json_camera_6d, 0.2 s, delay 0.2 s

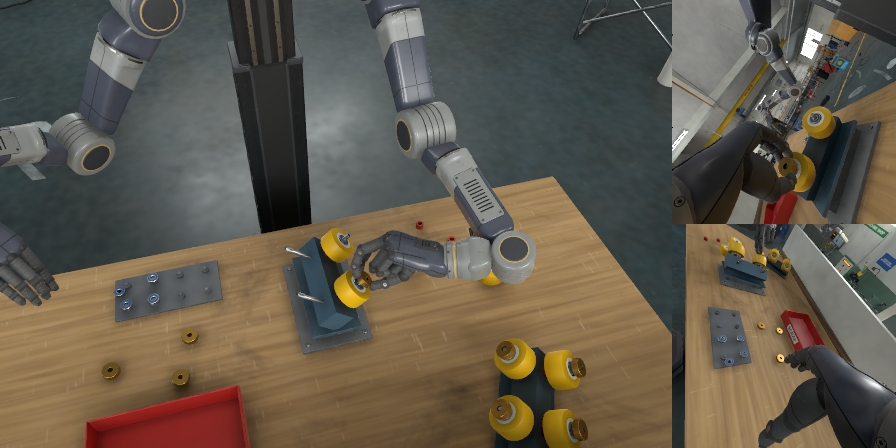R -514 81 874, 1 65 76, 86 38 -33, 96, tips 15 -12 123, 21 106 124, 4 106 125, -13 107 122, -28 104 102. L 55 89 901, -69 59 42, 70 69 18, 21, tips 15 -29 124, 24 -63 125, 6 -66 125, -10 -43 56, -22 -42 51. Base. Camera 870, 0 -65 -76
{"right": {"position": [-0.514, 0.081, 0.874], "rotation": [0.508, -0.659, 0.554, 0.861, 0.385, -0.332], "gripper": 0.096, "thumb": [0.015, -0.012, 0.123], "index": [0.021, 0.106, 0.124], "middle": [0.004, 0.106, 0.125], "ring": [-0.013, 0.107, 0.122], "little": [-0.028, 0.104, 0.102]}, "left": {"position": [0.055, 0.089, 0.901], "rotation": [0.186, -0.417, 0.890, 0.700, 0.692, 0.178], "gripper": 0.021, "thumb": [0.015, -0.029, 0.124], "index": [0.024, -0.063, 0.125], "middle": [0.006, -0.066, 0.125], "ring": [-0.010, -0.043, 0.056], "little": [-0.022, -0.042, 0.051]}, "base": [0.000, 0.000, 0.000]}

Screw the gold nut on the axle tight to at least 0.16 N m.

{"right": {"position": [-0.514, 0.081, 0.874], "rotation": [0.508, -0.659, 0.554, 0.861, 0.385, -0.332], "gripper": 0.096, "thumb": [0.015, -0.012, 0.123], "index": [0.021, 0.106, 0.124], "middle": [0.004, 0.106, 0.125], "ring": [-0.013, 0.107, 0.122], "little": [-0.028, 0.104, 0.102]}, "left": {"position": [0.054, 0.090, 0.900], "rotation": [0.188, -0.418, 0.889, 0.700, 0.691, 0.177], "gripper": 0.030, "thumb": [0.015, -0.023, 0.124], "index": [0.024, -0.069, 0.125], "middle": [0.006, -0.072, 0.125], "ring": [-0.010, -0.042, 0.056], "little": [-0.021, -0.041, 0.052]}, "base": [0.000, 0.000, 0.000]}
